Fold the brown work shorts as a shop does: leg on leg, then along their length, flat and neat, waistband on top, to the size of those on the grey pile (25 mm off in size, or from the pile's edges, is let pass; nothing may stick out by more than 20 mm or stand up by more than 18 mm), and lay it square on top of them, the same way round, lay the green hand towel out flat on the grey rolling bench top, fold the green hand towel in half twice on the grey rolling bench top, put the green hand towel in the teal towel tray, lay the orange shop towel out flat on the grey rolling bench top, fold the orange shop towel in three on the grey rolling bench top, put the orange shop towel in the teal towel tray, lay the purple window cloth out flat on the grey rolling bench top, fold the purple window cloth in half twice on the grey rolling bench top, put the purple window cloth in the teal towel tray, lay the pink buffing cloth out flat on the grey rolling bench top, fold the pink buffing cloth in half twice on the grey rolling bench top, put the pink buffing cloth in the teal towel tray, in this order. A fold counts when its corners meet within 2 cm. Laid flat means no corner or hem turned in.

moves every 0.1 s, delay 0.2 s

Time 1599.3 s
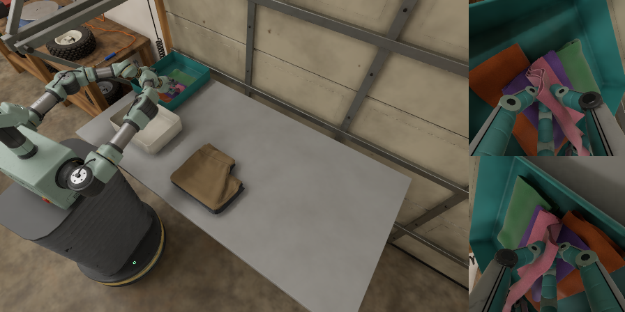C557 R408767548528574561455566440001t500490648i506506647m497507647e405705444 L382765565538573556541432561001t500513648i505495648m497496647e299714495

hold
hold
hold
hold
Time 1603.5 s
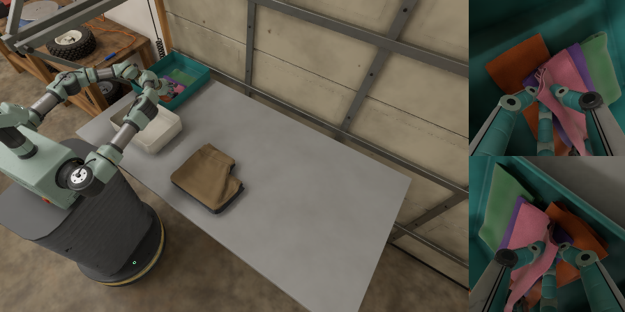C557 R406771544524581553453558433001t500490648i506506647m497507647e404706444 L378771562532581549544441568001t500513648i505495648m497496647e299715495

R499497498t500511494i493493494m508491493 L500497498t500489494i490508492m508507493
R499495498t500499497i503499498m497498497 L500496498t500500497i501501497m496500498
R499494498t500486498i515506500m483506499 L500496497501501500500t500512499i515493499m483493500
R499494497t500482499i519508501m479508500 L500496497t500516499i519491499m479491500
Rt500483500i518508501m480509501 Lt500515500i519490501m480490501
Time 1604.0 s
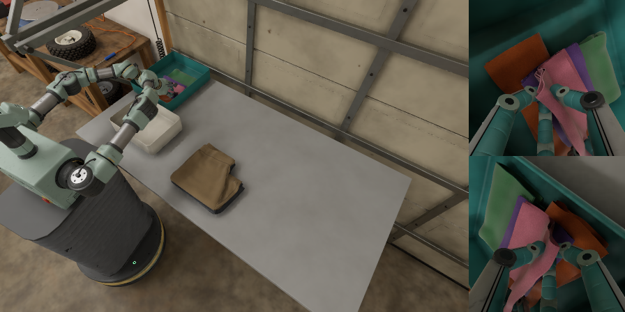C557 R406770544524581553453558433007t500487646i509507645m493506645e404706444 L378770562532581549544441568007t500516647i508494646m493494646e300714495

Rt500492500i509505500m489505500 Lt500507499i510495500m489494500
Ri503502500m496502500 Lt500502500m496498500
hold
hold
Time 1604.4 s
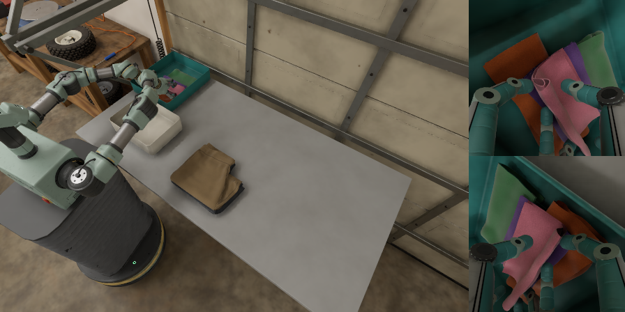C557 R405770544524581553453558433042t500471646i525515646m475515646e404705444 L378770562532581550544441567042t500529647i525486646m475486646e299714495

hold
R498499497 L499498497
R497498495 L498497496
R497498494499500501500 L496497495499500501500
R497497493 L495497494
R496498492 L495498493499500501500
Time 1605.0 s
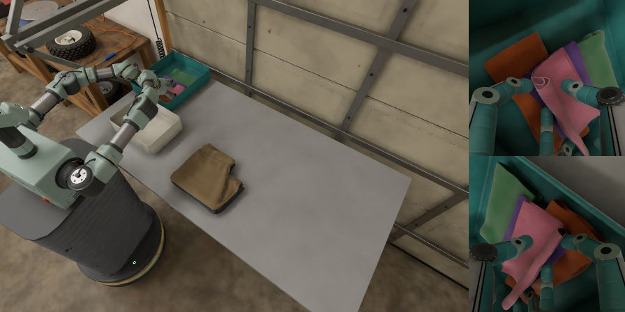C557 R405770543524581553453558433042t500471646i525515646m475515646e405705444 L378770561532581549545441567042t500529647i525486646m475486646e299714495

R495498492499500500500 L496498493499500501500
R495498493 L496498493
R495498494499500501500 L496497493499500500500
R496498494499500501500 L495497493499500500500
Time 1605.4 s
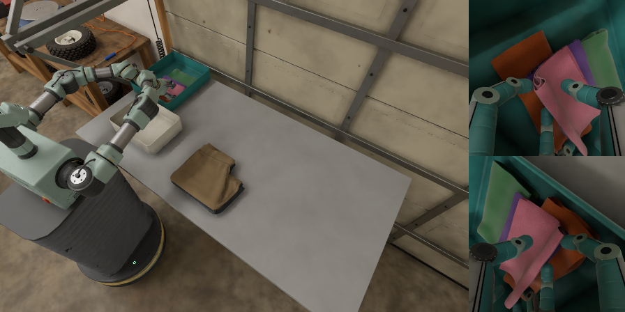C557 R404770541523582552453557433042t500471646i525515646m475515646e406704443 L377770560531582548545443568042t500529647i525486646m475486646e297713495

R497497494 L495497494499500501500
R497497495 L497498495
R499498496 L498499496
L499499497
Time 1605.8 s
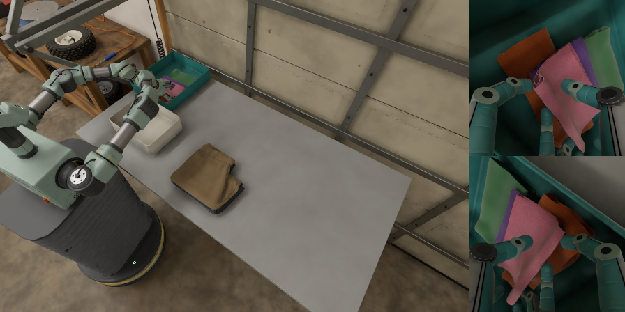C557 R402769539523583551452555432042t500471646i525515646m475515646e406702442 L375769558530583547546444569042t500529647i525486646m475486646e295711496

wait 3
Rt500498500i502501500m498501500 Lt500502500i502499500m498499500
R499498498499501501500t500496500i504502500m496502500 L499498498499500500500t500510500i509495500m491495500
R498498498497501501500 L499497499498501501500t500514500i512493500m488493500
R497497498496502502500 L498496500496501502500
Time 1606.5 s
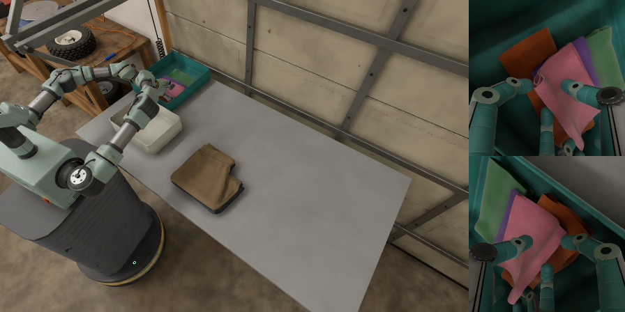C557 R402769539523583551452555432043t500471646i525515646m475515646e406702442 L375769557530583547546444569043t500530647i525486646m475486646e295711496

R497496497494502503500 L498495500494502503500
R497495496494502503500 L497494500494502504500
R498495496495501502500 L498495499495502503500
R498497497497501501500 L498496498
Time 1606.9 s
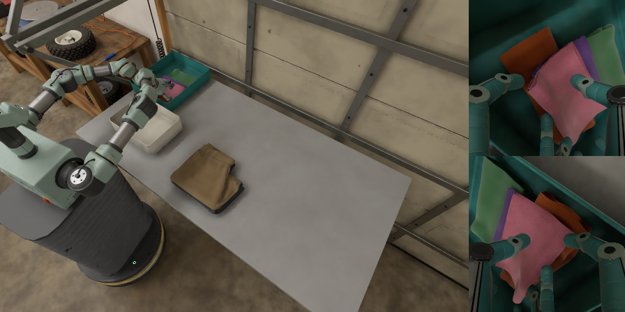C557 R402769539521586546449550430050t500467646i529517646m471517646e403702444 L375769558529586542548449571070t500543647i537479646m463479646e298711495

hold
R499498498
hold
hold
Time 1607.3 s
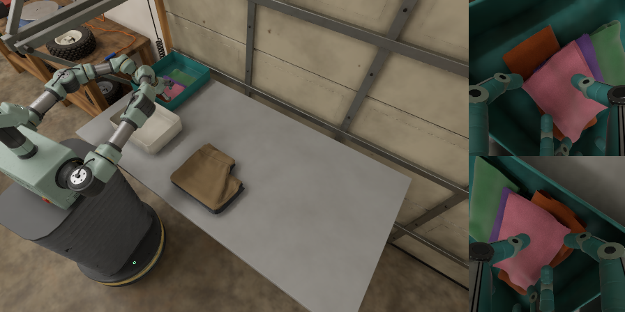C557 R401768538521588542447546429050t500467646i529517646m471517646e402702445 L374768558528588538550453572070t500543647i537479646m463479646e300710494

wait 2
R502491499501500500500 L501489498501501500500
R504481500503500499500 L504480500503501498500
R508464500505501498500 L507476503505501496500
R512451499505501497500 L509481506508501494500
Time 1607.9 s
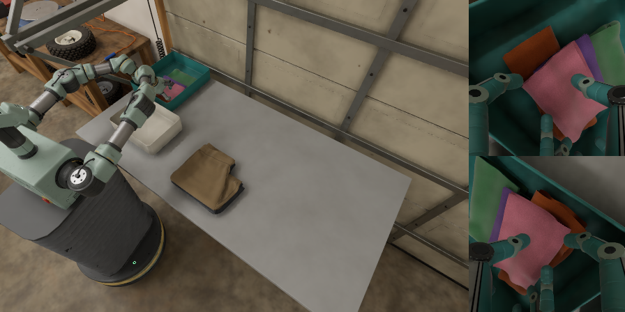C557 R401767539521588542447547429050t500467646i529517646m471517646e402701444 L375766558528588539551452572070t500543647i537479646m463479646e300709494

R515444496505500497500 L510489509509500494500
R516446493504500498500 L512493512509500494500
R514455492503500499500 L511497511508500494500
R510465494502500499500 L510497508506500495500
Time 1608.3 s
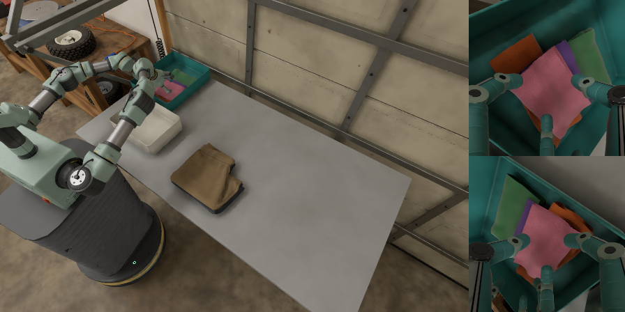C557 R406750539524585548449553432050t500467646i529517646m471517646e406691440 L378760561534582547548443567070t500543647i537479646m463479646e300709494

R506479496 L505498503
L501498501502500499500
hold
hold
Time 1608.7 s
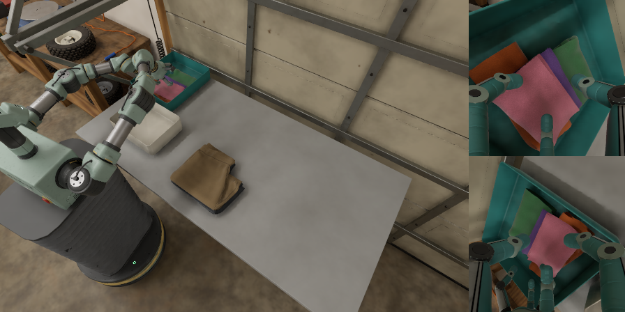C557 R410739537525583550449555434051t500467646i529517646m471517646e407686438 L382760565538577552544436563070t500543647i537479646m463479646e301710494

hold
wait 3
R499499499
hold
hold
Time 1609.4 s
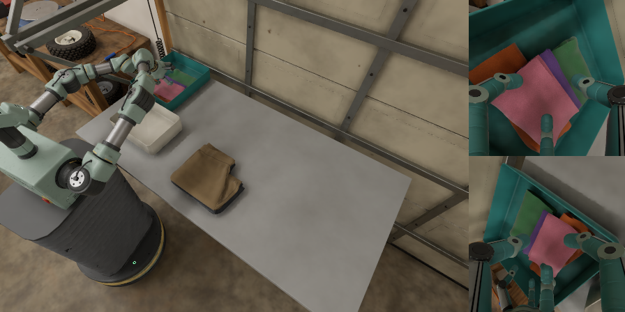C557 R410738537525583550449555434051t500467646i529517646m471517646e407686438 L382760565538577552545436562070t500543647i537479646m463479646e301710494

R499499498
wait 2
R500497497501500500500 L498492497
R501496496 L498486497499500500500
R503493493 L497477496499500501500
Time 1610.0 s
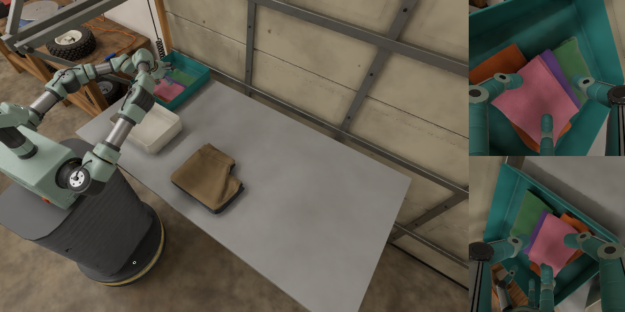C557 R410739537525583550449555434051t500467646i529517646m471517646e407686438 L382759565538577552545436562070t500543647i537479646m463479646e301710494

R504491492 L498472495498500501500
R506490490 L498466494
R506490489 L499463493498500501500
R507489489 L498461494498500502500
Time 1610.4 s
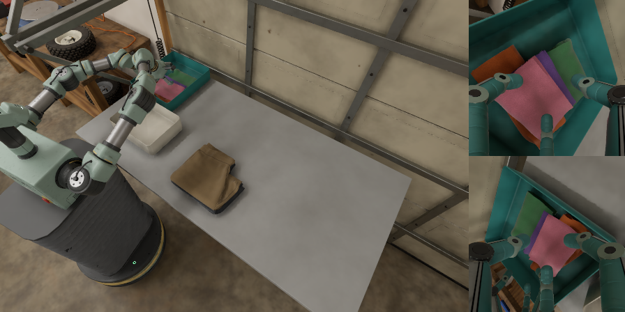C557 R411736535525583550449555434051t500467646i529517646m471517646e409684435 L381750564537578551545437564070t500543647i537479646m463479646e301705493

R507488489 L498461495498500502500
R506489490 L497463495498500502500
R505490491e501494496 L498466494
R504491493 L498472494499500501500
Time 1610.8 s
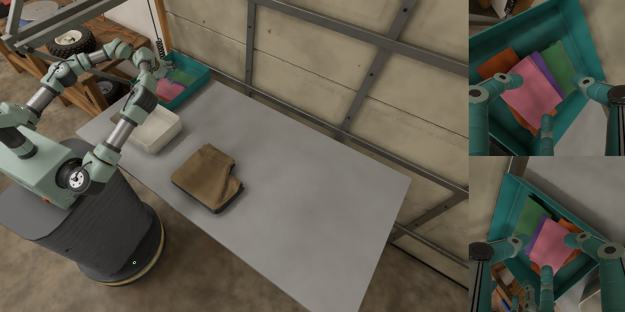C557 R414733532525583550449555434051t500467646i529517646m471517646e412681432 L381737563535580549547440565070t500543647i537479646m463479646e304697491

R503493495500500499500 L498480494499500501500
L497489496
R500498498 L498495497
hold
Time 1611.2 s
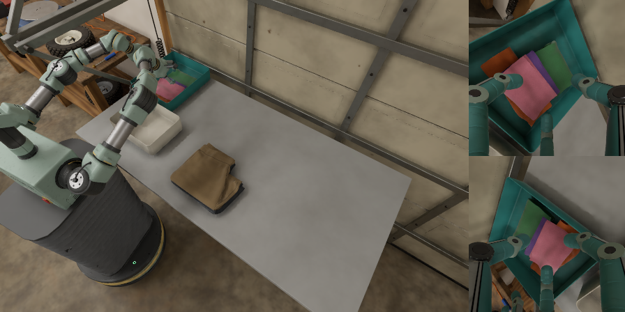C557 R416730530525583550450556434051t500467646i529517646m471517646e413679431 L381729562534581547547442566070t500543647i537479646m463479646e307693488

hold
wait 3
L497499497
L496500497
hold
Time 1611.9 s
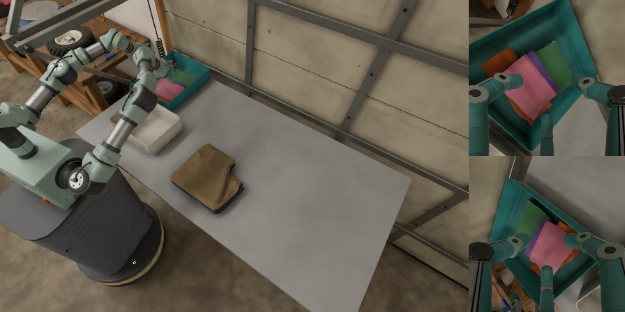C557 R416730530525583550450556434051t500467646i529517646m471517646e413679430 L381729562534581547547442566070t500543647i537479646m463479646e307692488

hold
hold
hold
B495497498
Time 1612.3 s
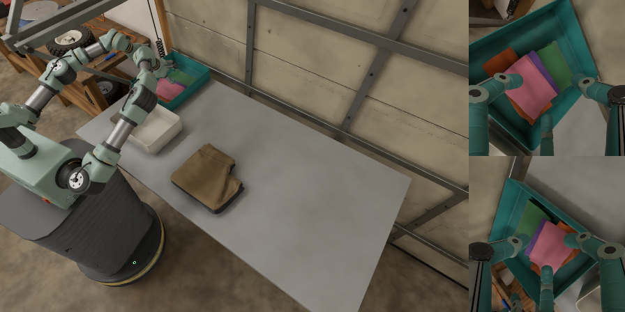C557 R416730530525583550450556434051t500467646i529517646m471517646e413679430 L381729561534581547547442566070t500543647i537479646m463479646e306692488

B486492495
B475486491
B465480487
B457475484
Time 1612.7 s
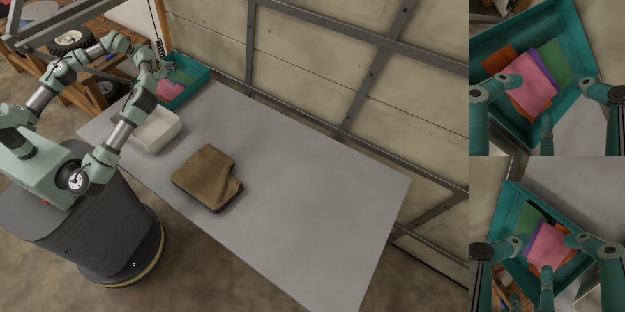C557 R418731525526583549449555434051t500467646i529517646m471517646e414678423 L383730556535581546548442566070t500543647i537479646m463479646e307692483

L498497493 B450471482
B444468480
B440466478
B439466477
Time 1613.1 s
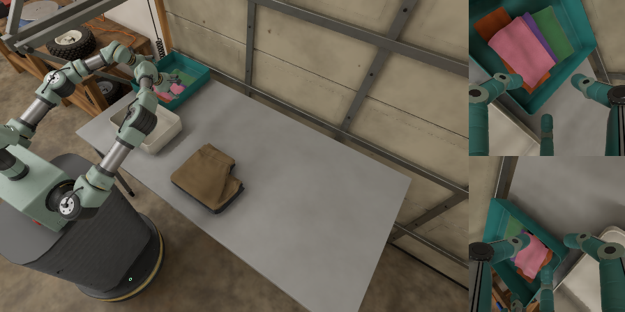C557 R426730499528583549446556437051t500467646i529517646m471517646e417678403 L392729532537581545551442563070t500543647i537479646m463479646e312692467

B439466478
B442467479
L498500499 B446470480
B452473482
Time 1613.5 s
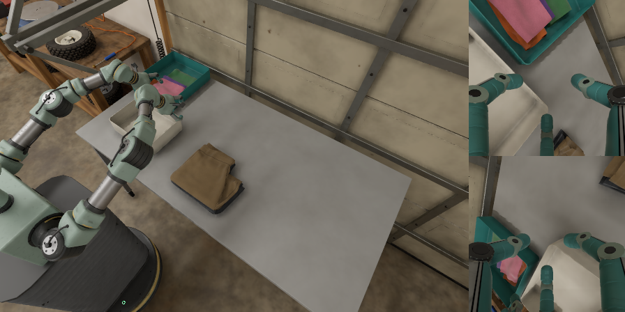C557 R435730459531583547442556441051t500467646i529517646m471517646e420679360 L404729494540581543555442559070t500543647i537479646m463479646e321692432

B459477485
B469482489
L498500501 B479488492
B489494496
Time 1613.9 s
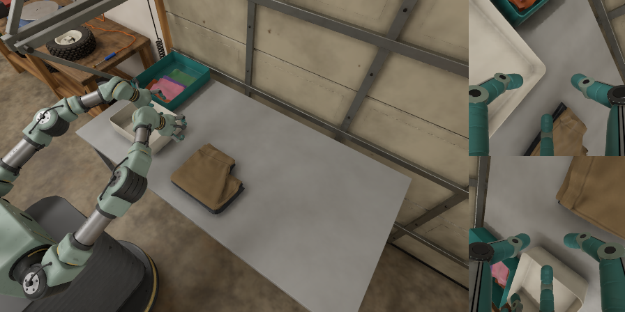C557 R440730433533582546439556444051t500467646i529517646m471517646e420679336 L411729469542581541558441557070t500543647i537479646m463479646e325693411

hold
hold
hold
hold
